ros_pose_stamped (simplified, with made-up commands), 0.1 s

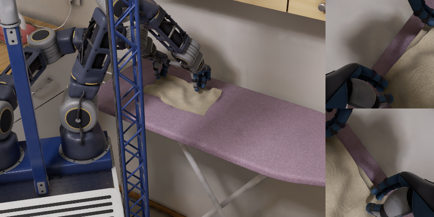R 372 -551 923, 0 -1 -100, 74 -67 0, 15, tips 12 25 105, 20 53 106, 5 53 106, -8 34 55. L 490 -436 919, 0 0 -100, -68 74 0, 13, tips 13 -26 105, 20 -51 106, 5 -52 106, -8 -33 56. Camera -1206 -165 1906, 82 -13 -55, -18 -98 -3
right_pose: {position: {x: 0.3720, y: -0.5514, z: 0.9233}, orientation: {x: 0.913, y: 0.407, z: -0.002, w: 0.003}}
right_gripper: {position: 0.0155}
right_thumb: {thumb_x: 0.0124, thumb_y: 0.0253, thumb_z: 0.1048}
right_index: {index_x: 0.0199, index_y: 0.0532, index_z: 0.1058}
right_middle: {middle_x: 0.0052, middle_y: 0.0535, middle_z: 0.1058}
right_ring: {ring_x: -0.0079, ring_y: 0.0338, ring_z: 0.0554}
left_pose: {position: {x: 0.4901, y: -0.4359, z: 0.9187}, orientation: {x: -0.363, y: 0.932, z: -0.002, w: 0.001}}
left_gripper: {position: 0.0132}
left_thumb: {thumb_x: 0.0130, thumb_y: -0.0258, thumb_z: 0.1046}
left_index: {index_x: 0.0199, index_y: -0.0513, index_z: 0.1059}
left_middle: {middle_x: 0.0054, middle_y: -0.0517, middle_z: 0.1057}
left_ring: {ring_x: -0.0082, ring_y: -0.0334, ring_z: 0.0558}

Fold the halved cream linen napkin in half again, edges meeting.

right_pose: {position: {x: 0.3677, y: -0.5392, z: 0.9011}, orientation: {x: 0.913, y: 0.407, z: -0.001, w: 0.001}}
right_gripper: {position: 0.0071}
right_thumb: {thumb_x: 0.0129, thumb_y: 0.0318, thumb_z: 0.1028}
right_index: {index_x: 0.0194, index_y: 0.0482, index_z: 0.1043}
right_middle: {middle_x: 0.0052, middle_y: 0.0489, middle_z: 0.1038}
right_ring: {ring_x: -0.0079, ring_y: 0.0338, ring_z: 0.0544}
left_pose: {position: {x: 0.4834, y: -0.4315, z: 0.8983}, orientation: {x: -0.363, y: 0.932, z: -0.001, w: 0.001}}
left_gripper: {position: 0.0100}
left_thumb: {thumb_x: 0.0130, thumb_y: -0.0276, thumb_z: 0.1047}
left_index: {index_x: 0.0199, index_y: -0.0505, index_z: 0.1059}
left_middle: {middle_x: 0.0054, middle_y: -0.0497, middle_z: 0.1052}
left_ring: {ring_x: -0.0082, ring_y: -0.0334, ring_z: 0.0549}
